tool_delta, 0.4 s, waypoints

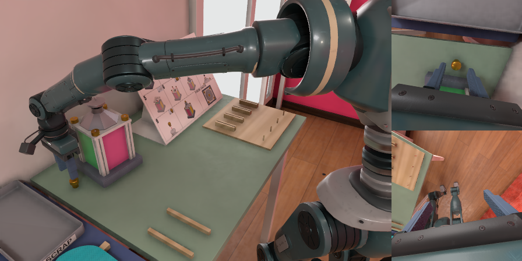R 580 238 910, 0 100 0, 99 0 15, 110. L -355 556 636, 0 100 0, -77 0 64, 46. Base. Camera 614, 0 55 83, 100 0 0

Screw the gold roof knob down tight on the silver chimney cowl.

R500500505 L500500504500500500500 B500500500
